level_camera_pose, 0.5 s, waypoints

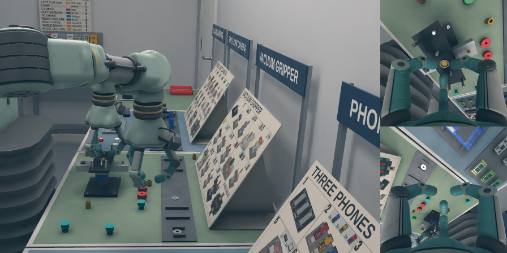R -78 379 838, 0 100 0, -98 0 -19, 29, tips 0 -23 133, 20 11 132, -19 11 133. L -230 423 1109, -4 100 0, 99 4 10, 28, tips 0 22 133, 19 -11 133, -19 -11 133. Base. Camera 523, 1 28 96, 100 -4 0
R481595460500600500402500481029t500500500i500500500m500500500 L443606527496600500599504510028t500500500i500500500m500500500 B500500500

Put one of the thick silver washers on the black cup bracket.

R488607489500600500400500500029i501500501 L451596553498600500570502571027i499500500
